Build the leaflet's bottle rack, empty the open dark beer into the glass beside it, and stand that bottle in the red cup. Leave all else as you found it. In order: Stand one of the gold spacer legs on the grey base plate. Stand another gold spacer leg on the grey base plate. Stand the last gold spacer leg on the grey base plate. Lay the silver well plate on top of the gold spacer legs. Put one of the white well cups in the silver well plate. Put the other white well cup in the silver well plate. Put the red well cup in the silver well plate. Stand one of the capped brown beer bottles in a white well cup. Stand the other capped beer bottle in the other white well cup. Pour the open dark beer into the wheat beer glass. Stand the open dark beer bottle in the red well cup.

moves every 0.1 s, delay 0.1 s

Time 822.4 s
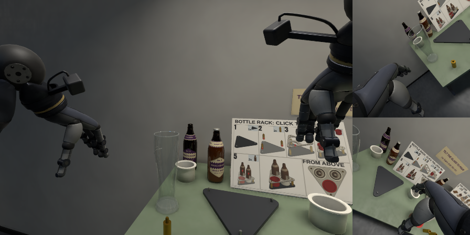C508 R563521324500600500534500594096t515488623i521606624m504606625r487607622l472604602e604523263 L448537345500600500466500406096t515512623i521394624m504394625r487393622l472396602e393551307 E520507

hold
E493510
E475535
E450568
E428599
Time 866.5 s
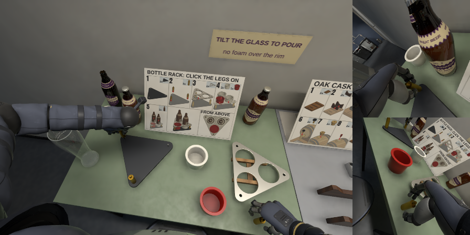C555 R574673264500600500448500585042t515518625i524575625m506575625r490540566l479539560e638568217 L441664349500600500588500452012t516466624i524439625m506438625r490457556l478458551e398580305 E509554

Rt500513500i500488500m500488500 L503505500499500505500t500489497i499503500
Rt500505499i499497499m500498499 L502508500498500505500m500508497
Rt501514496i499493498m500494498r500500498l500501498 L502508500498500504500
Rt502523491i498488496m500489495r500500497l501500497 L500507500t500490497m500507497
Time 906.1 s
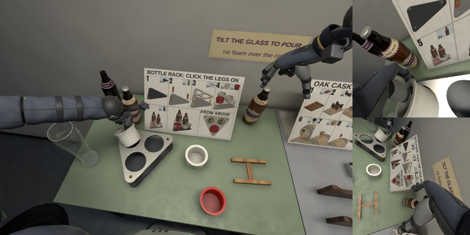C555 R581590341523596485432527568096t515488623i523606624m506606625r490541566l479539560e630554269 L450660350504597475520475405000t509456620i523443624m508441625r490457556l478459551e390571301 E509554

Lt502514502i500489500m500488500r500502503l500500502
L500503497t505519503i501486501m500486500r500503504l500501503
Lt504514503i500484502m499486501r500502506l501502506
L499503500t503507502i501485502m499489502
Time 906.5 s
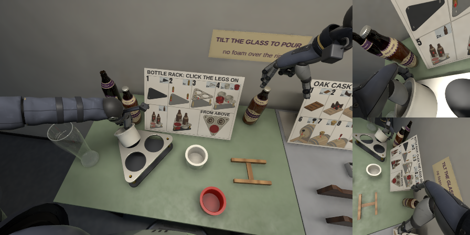C555 R581590341523596485432527568096t515488623i523606624m506606625r490541566l479539560e629554269 L450660349504597475520475405021t513471623i523437623m507433623r490460560l478459554e390571302 E509554

Li501485502m498491502r500501503l500500503
Li501486502m499493502r500500502l500500502
Li501501501m499493503r500500502l500500502
Li500508500m500492504
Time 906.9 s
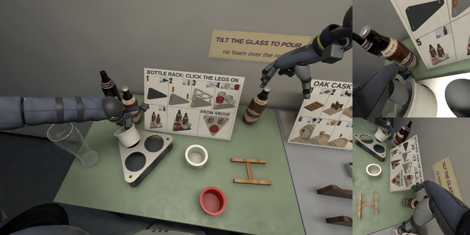C555 R581590341523596485432527568096t515488623i523606624m506606625r490541566l479539560e629554269 L450661349504597475520475405034t514475624i524421625m506431622r490460564l478460558e390571301 E509554

Lt501501500i500508500m500491505r500500502
L498499499
L498494499i500502500m501491505
L498490500
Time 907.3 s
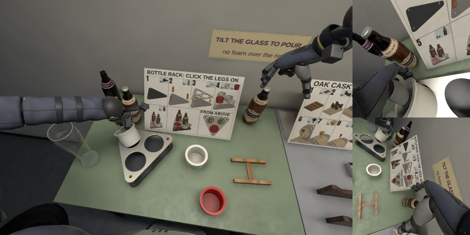C555 R581590341523596485432527568096t515488623i523606624m506606625r490541566l479539560e629554269 L450659349504597475520475405032t515476624i524430626m506429626r490460566l478461559e390571301 E509554

L499488500
L500491499m500505498
Lm500507497
Lm500507498
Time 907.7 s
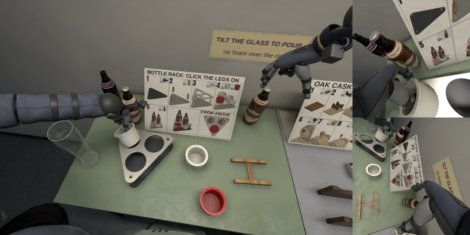C555 R581590341523596485432527568096t515488623i523606624m506606625r490541566l479539560e630554269 L450656349504597475520475405033t515476624i524431626m506426627r490460566l478461559e388569300 E509554

hold
L500500501
hold
hold
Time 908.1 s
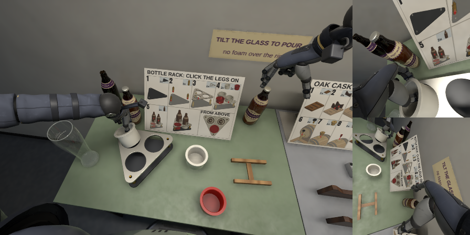C555 R581590341523596485432527568096t515488623i523606624m506606625r490541566l479539560e630554268 L450656349504597475520475405030t515476624i524431626m506430626r490460566l478461559e388569300 E509554

L500500500
hold
hold
hold
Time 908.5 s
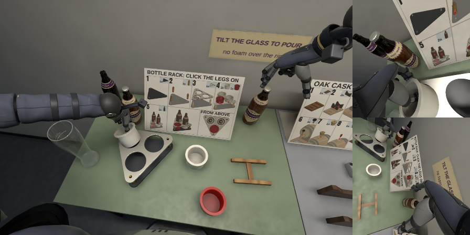C555 R581590341523596485432527568096t515488623i523606624m506606625r490541566l479539560e630554269 L450656349504597475520475405030t515476624i524431626m506431626r490460566l478461559e388569300 E509554

hold
hold
hold
hold
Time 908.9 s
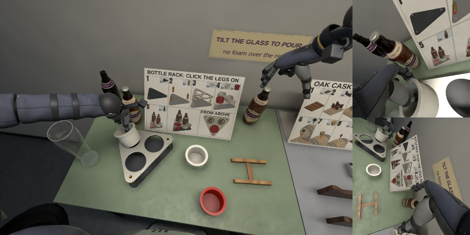C555 R581590341523596485432527568096t515488623i523606624m506606625r490541566l479539560e630554269 L450656349504597475520475405030t515476624i524431626m506431626r490460566l478461559e388569300 E509554

hold
hold
hold
hold
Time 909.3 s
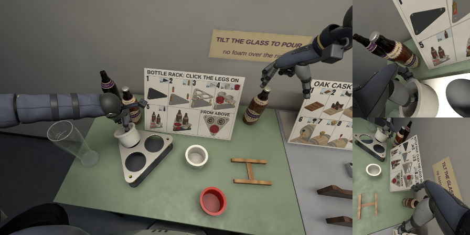C555 R581590341523596485432527568096t515488623i523606624m506606625r490541566l479539560e630554269 L450656349504597475520475405030t515476624i524431626m506431626r490460566l478461559e388569300 E509554

hold
hold
hold
hold
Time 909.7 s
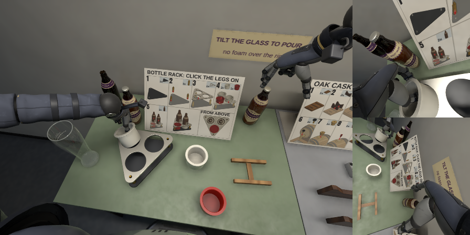C555 R581590341523596485432527568096t515488623i523606624m506606625r490541566l479539560e630554269 L450656349504597475520475405030t515476624i524431626m506431626r490460566l478461559e388569300 E509554

hold
hold
hold
hold
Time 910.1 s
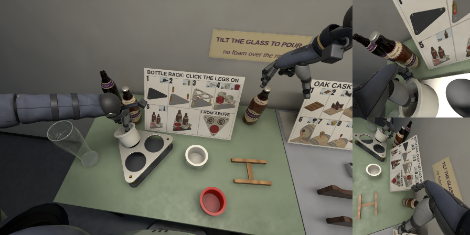C555 R581590341523596485432527568096t515488623i523606624m506606625r490541566l479539560e630554269 L450656349504597475520475405030t515476624i524431626m506431626r490460566l478461559e388569300 E509554

hold
hold
hold
hold
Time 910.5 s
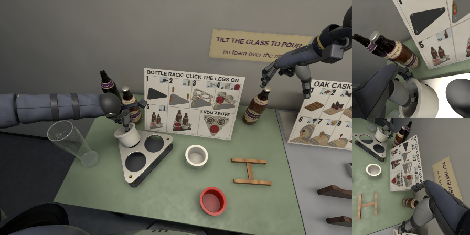C555 R581590341523596485432527568096t515488623i523606624m506606625r490541566l479539560e630554269 L450656349504597475520475405030t515476624i524431626m506431626r490460566l478461559e388569300 E509554

hold
hold
L500497500t500496500i500506500m500506500
L500495500
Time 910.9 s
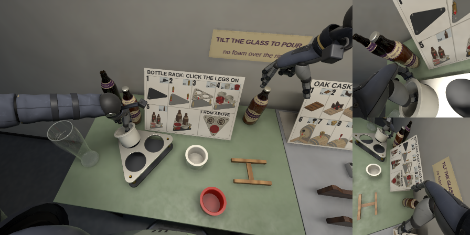C555 R581590341523596485432527568096t515488623i523606624m506606625r490541566l479539560e630554269 L450656349504597475520475405030t515476624i524431626m506431626r490460566l478461559e388569300 E509554

L500496500t500496500i500506500m500506499
Lt500496500i500506500m500507499
Lt500496500i500506500
Lt500496500i500506500m500500499
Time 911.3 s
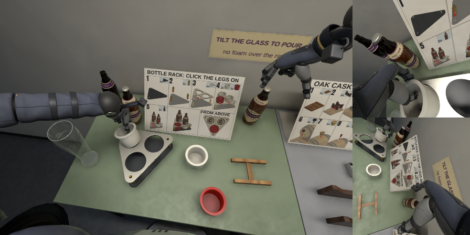C555 R581590341523596485432527568096t515488623i523606624m506606625r490541566l479539560e630554269 L450654349504597475520475405017t515471624i524439626m506439625r490460566l478461559e388569300 E509554

Lt500496500i500506500m500498500
Lt500496500
Lt499495500i499501499
Lt499495500i499500499
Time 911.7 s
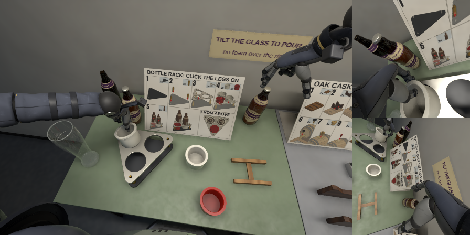C555 R581590341523596485432527568096t515488623i523606624m506606625r490541566l479539560e630554268 L450654349504597475520475405010t516466624i524444626m506438625r490460566l478461559e388569300 E509554

Lt500495500
Lt500495500
L500499500t500495500
L500494500t500496498i500503499m500503499
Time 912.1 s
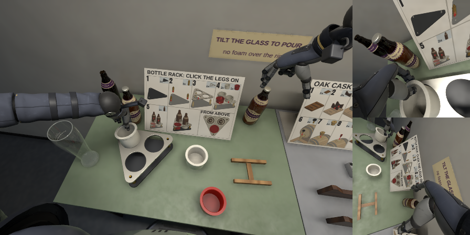C555 R581590341523596485432527568096t515488623i523606624m506606625r490541566l479539560e630554269 L450654349504597475520475405004t515460625i524443626m506438625r490460566l478461559e388569300 E509554

L500487499t502488494i499508497m499507497r500499498l501500498
L500483499t503479490i498513495m499511495r500500497
L500483499t503476488i497514494m499511495l501500497
L500488499r500500497
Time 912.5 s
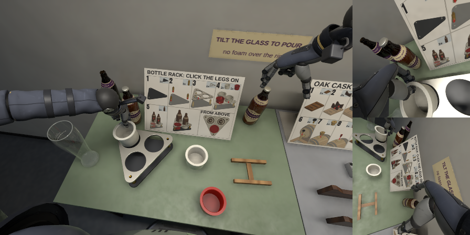C555 R581590341523596485432527568096t515488623i523606624m506606625r490541566l479539560e630554269 L450649349504597475520475405000t515456623i524445625m506442623r490460564l479460557e387567299 E509554

Lt504475487i496514494r500500497l501500498
Lm500510495r500500497l500500498
Lr500500497l500500498
Ll500500498
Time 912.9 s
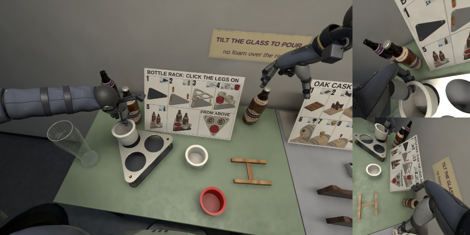C555 R581590341523596485432527568096t515488623i523606624m506606625r490541566l479539560e630554269 L450647349504597475520475405000t514456623i524445625m506443623r490460561l479460555e386566299 E509554

Lr500499497l500499498
L500499499
L500500498
L500500499t505476488r500499499l500499499
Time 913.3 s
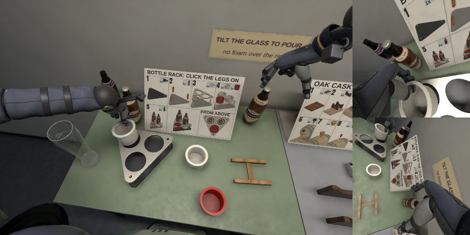C555 R581590341523596485432527568096t515488623i523606624m506606625r490541566l479539560e630554269 L450647348504597475520475405000t514456623i524445625m506443623r490459558l478459552e386566299 E509554

hold
hold
Li497515493r500499499l500499499
hold
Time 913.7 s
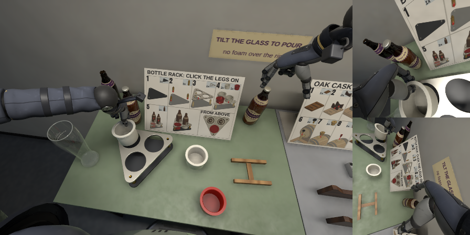C555 R581590341523596485432527568096t515488623i523606624m506606625r490541566l479539560e630554269 L450647348504597475520475405000t515456623i524445625m506443623r490459557l478459552e386566299 E509554

hold
hold
hold
hold
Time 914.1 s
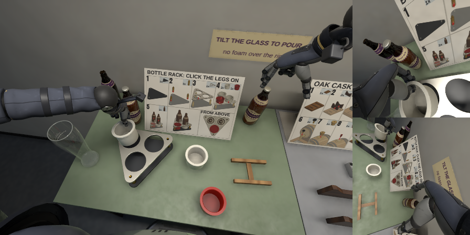C555 R581590341523596485432527568096t515488623i523606624m506606625r490541566l479539560e630554269 L450647348504597475520475405000t515456623i525446625m506443623r490458556l478458551e386566299 E509554

hold
hold
hold
hold
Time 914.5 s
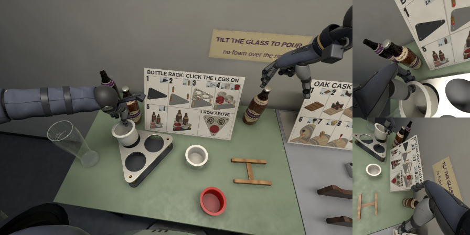C555 R581590341523596485432527568096t515488623i523606624m506606625r490541566l479539560e630554269 L450647348504597475520475405000t515456623i525446625m506443623r490458556l478458551e386566299 E509554

hold
hold
hold
hold
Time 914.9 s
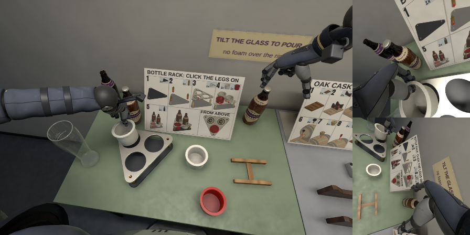C555 R581590341523596485432527568096t515488623i523606624m506606625r490541566l479539560e630554269 L450647348504597475520475405000t515456623i525446625m506443623r490458556l478458551e386566299 E509554

hold
hold
hold
hold
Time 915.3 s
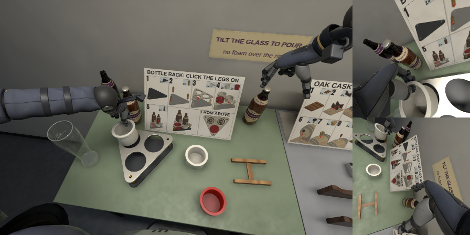C555 R581590341523596485432527568096t515488623i523606624m506606625r490541566l479539560e630554269 L450647348504597475520475405000t515456623i525446625m506443623r490458556l478458551e386566299 E509554

Lt505476488i495515493r499499500
hold
hold
hold
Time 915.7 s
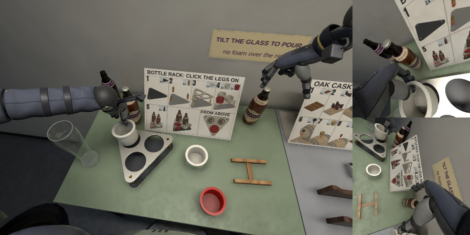C555 R581590341523596485432527568096t515488623i523606624m506606625r490541566l479539560e630554269 L450647348504597475520475405000t515456623i524445625m506443623r490457556l478458551e386566299 E509554

hold
hold
hold
hold
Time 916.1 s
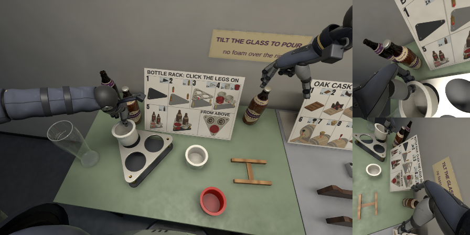C555 R581590341523596485432527568096t515488623i523606624m506606625r490541566l479539560e630554269 L450647348504597475520475405000t515456623i523445625m506443623r489457556l478458551e386566299 E509554

hold
hold
hold
hold
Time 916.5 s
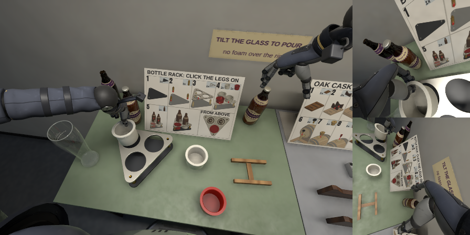C555 R581590341523596485432527568096t515488623i523606624m506606625r490541566l479539560e630554269 L450647348504597475520475405000t515456623i523445625m506443623r489457556l478458551e386566299 E509554

hold
hold
hold
hold
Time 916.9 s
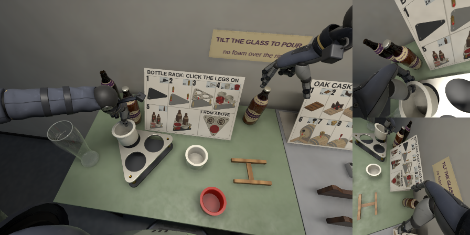C555 R581590341523596485432527568096t515488623i523606624m506606625r490541566l479539560e630554269 L450647348504597475520475405000t515456623i523445625m506443623r489457556l478458551e386566299 E509554

hold
hold
hold
hold
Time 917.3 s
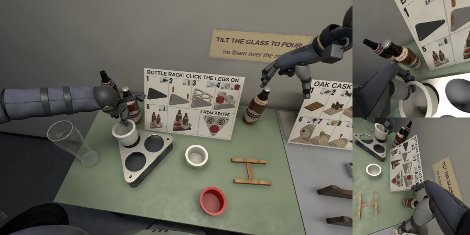C555 R581590341523596485432527568096t515488623i523606624m506606625r490541566l479539560e630554269 L450647348504597475520475405000t515456623i523445625m506443623r489457556l478458551e386566299 E509554

Lt505477489i497516493m499511495
hold
hold
hold
